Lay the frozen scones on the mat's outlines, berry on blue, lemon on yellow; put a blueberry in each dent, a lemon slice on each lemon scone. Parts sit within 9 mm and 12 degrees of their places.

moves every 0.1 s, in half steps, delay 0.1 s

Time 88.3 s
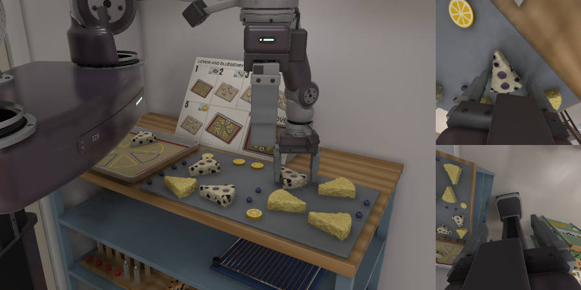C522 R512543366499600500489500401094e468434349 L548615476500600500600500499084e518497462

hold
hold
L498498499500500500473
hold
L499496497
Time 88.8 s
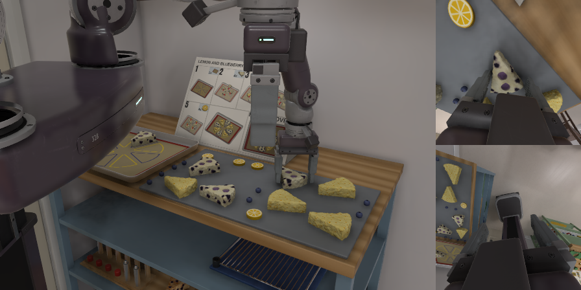C522 R512543366499600500489499401094e468434349 L548616476500600500600500499066e518497462

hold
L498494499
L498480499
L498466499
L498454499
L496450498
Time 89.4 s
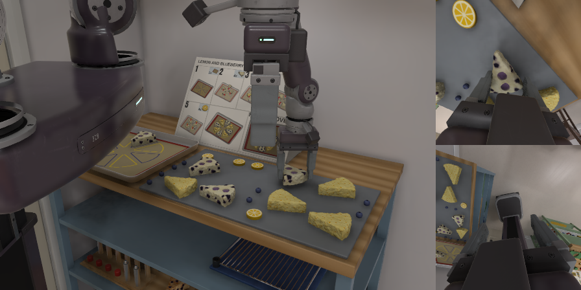C522 R512543366499600500489499401094e468434349 L548611476500600500600500499066e517491462

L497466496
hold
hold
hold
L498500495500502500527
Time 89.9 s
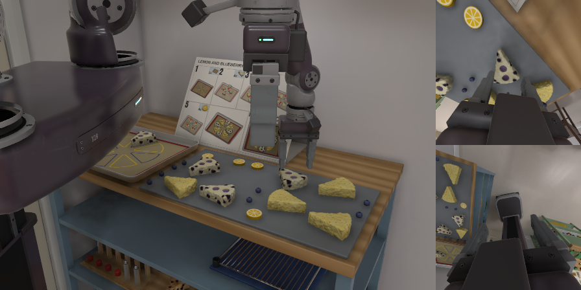C522 R512543366499600500489499401094e468434349 L548606475500600500600500499057e516488461

L498500490
L498498490
hold
hold
hold
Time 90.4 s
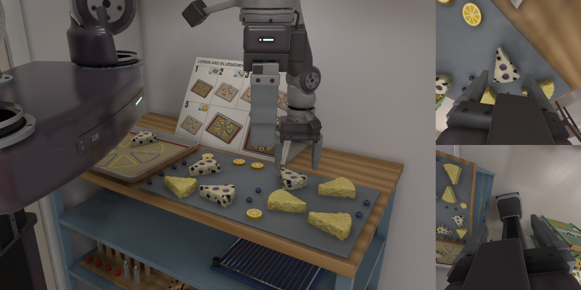C522 R512543366499600500489499401094e468434349 L548606474500600500600500498084e517488461

hold
L498498499
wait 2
L497518496
L497540496501502498500
L497540496
L497528496
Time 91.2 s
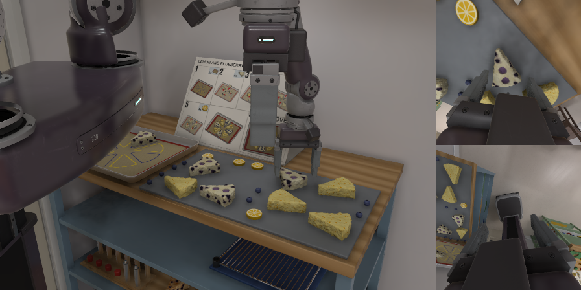C522 R512543366499600500489500401094e468434349 L548613474500600500600500497084e518494461

L496518498
L498508499
L498502499
hold
hold
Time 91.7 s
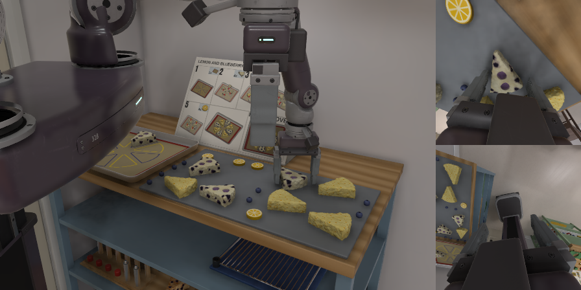C522 R512543366499600500489500401094e468434349 L548616474500600500600500497084e518497461

L499498497500500500473
hold
hold
L496496498
L496494498
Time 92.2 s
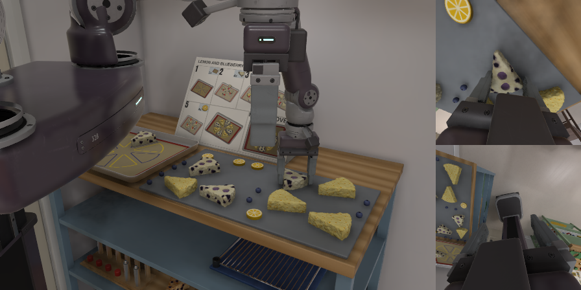C522 R512543366499600500489499401094e468434349 L548616474500600500600500497066e518497461

L498480499
L498466499
L498454499
L496450498
L499466497
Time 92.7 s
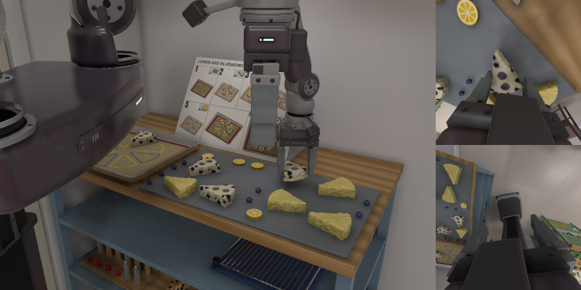C522 R512543366499600500489499401094e468434349 L547607474501600500600499497066e517488461

hold
hold
L498498499
L495496502500498500500
L485494517500496500500
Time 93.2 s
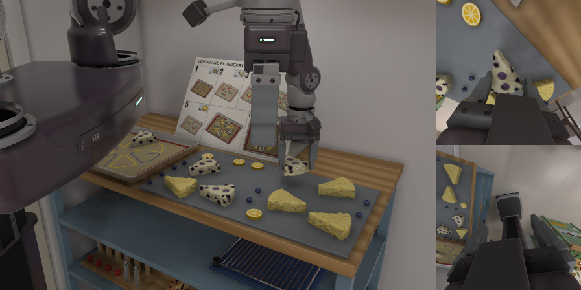C522 R512543366499600500489499401094e468434349 L548606474500600500600500498066e516487461

L473492538500492500500
L454490564500486500500
L435488584502482501500
L418488592502480501500
L406490590502480501500
